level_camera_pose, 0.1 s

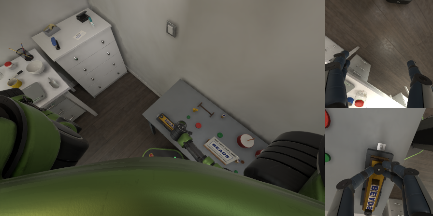R 123 963 215, 0 100 -2, -44 -2 -90, 17, tips 0 -19 145, 12 15 146, -12 14 146. L -721 767 216, 0 100 0, -8 0 -100, 126, tips 0 75 145, 12 -74 147, -12 -74 147. Base. Camera 1029, 0 92 39, 100 0 0
R531741304500600498456498410017t500500500i500500500m500500500 L320692304500600500492500400126t500500500i500500500m500500500 B500500500

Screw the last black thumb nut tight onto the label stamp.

R531741304501600500411500454002t500511496i500493498m500494498
